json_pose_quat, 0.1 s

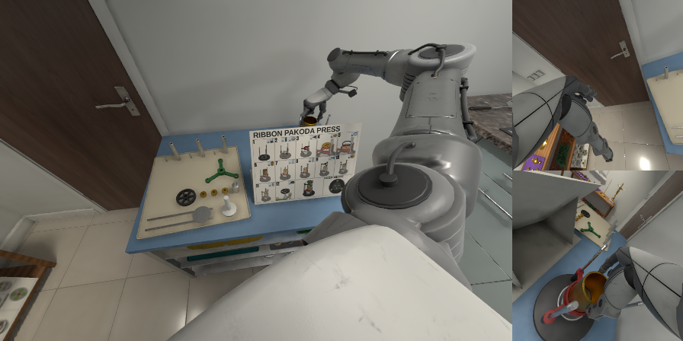R 539 -651 166, 1 0 -100, 43 90 0, 43, tips 12 10 134, 17 90 135, 7 49 68, -11 47 60. L 583 312 465, 0 0 -100, -100 0 0, 104, tips 9 10 133, 25 -112 135, 7 -113 135, -11 -113 131. Base. Head -35 50. Camera 118 -46 641, 52 -36 -77, -57 -82 0
{"right": {"position": [0.539, -0.651, 0.166], "rotation": [0.004, 0.221, 0.975, -0.001], "gripper": 0.043, "thumb": [0.012, 0.010, 0.134], "index": [0.017, 0.090, 0.135], "middle": [0.007, 0.049, 0.068], "ring": [-0.011, 0.047, 0.060]}, "left": {"position": [0.583, 0.312, 0.465], "rotation": [0.001, 0.707, -0.707, -0.001], "gripper": 0.104, "thumb": [0.009, 0.010, 0.133], "index": [0.025, -0.112, 0.135], "middle": [0.007, -0.113, 0.135], "ring": [-0.011, -0.113, 0.131]}, "base": [0.000, 0.000, 0.000], "head": [-0.611, 0.879]}

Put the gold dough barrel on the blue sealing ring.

{"right": {"position": [0.539, -0.650, 0.166], "gripper": 0.028, "thumb": [0.012, 0.018, 0.133], "index": [0.017, 0.082, 0.135], "middle": [0.007, 0.048, 0.068]}, "left": {"position": [0.583, 0.313, 0.465], "rotation": [0.001, 0.707, -0.707, 0.000]}, "head": [-0.609, 0.879]}
